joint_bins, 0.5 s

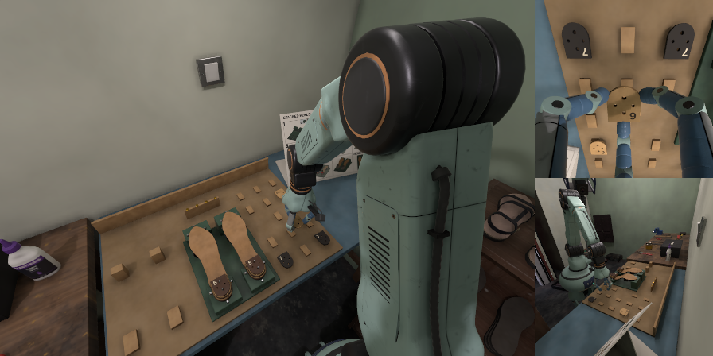R joints 19 15 122 4 37 -83, 364 -134 93, 0 0 -100, 49 87 0, 40, tips 0 -28 147, 25 15 146, -24 14 146. Torso joints 280. Base. Camera 43 167 676, 63 -38 -68, -52 -86 0

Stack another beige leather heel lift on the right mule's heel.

77 100 151 117 132 188 46 128 128 128 128 128 128 128 128 128 128 128 128 128
